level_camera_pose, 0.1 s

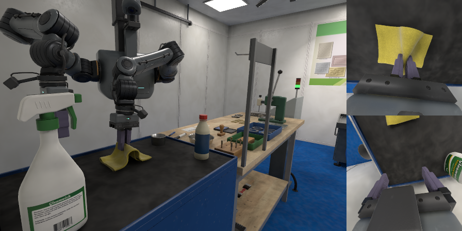R -331 141 522, 0 100 0, 70 0 -71, 94. L -180 239 658, -6 100 -5, -70 -8 -71, 12. Base. Camera 1254, 0 18 98, 100 -2 0
R417535380500600500570500429094 L455560415494600495430492429012 B500500500

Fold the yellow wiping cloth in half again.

L454556413491599491430487430009
